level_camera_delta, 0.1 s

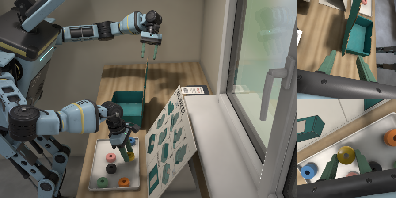R -101 831 969, 26 96 -6, -23 0 -97, 42. L -13 631 1513, -16 78 -61, -99 -15 6, 50. Base. Camera 876, -1 51 86, 100 2 0

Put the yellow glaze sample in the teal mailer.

R495464542500494501492 L500500500 B500500500
